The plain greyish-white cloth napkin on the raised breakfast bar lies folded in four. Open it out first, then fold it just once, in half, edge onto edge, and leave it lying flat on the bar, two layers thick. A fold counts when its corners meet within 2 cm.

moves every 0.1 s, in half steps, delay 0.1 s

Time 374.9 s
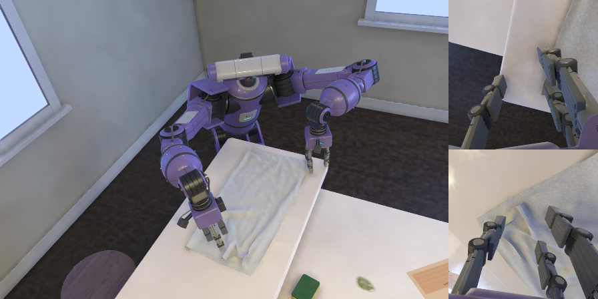C541 R469755429520597489470517594051e431717513 L568769524505600497400505499051e623709586

L489474489
L474474478
L461476467
L461484463
L468494469
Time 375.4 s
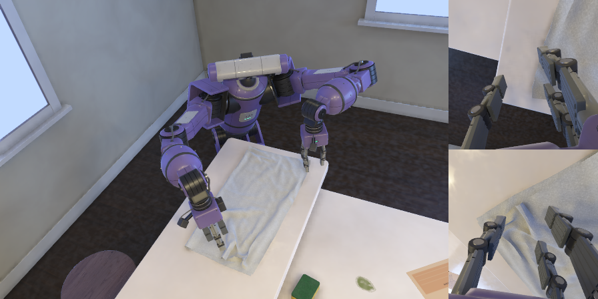C541 R469755429520597489470517594051e431717513 L561762518505600497400505499051e619706580

L483500483
hold
hold
hold
hold
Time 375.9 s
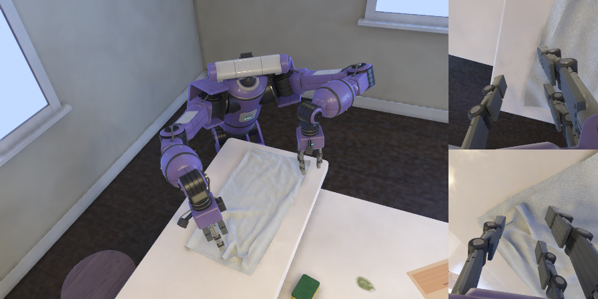C541 R469755429520597489470517594051e431717513 L558762515506600497400505499051e615706575

hold
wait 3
L492494479498502500500
R500500500 L481486456494504500500
R498500500 L473482440492504499500
L467482431490504501500e461490463
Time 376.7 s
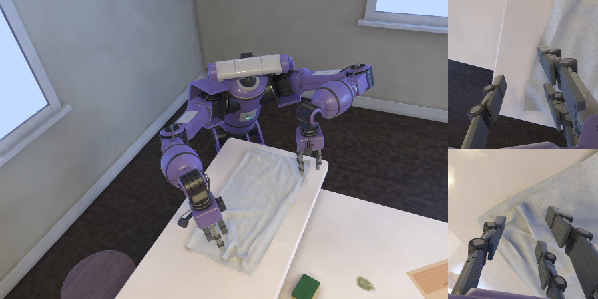C541 R469755429520597489470517594051e431717513 L556761511505600495400505500051e613706572

R498500502 L462480423488504501500
R498500502 L459480416486506501500
R496502502 L455484410484506501500
L451490410482506501500
L449494410478506500500
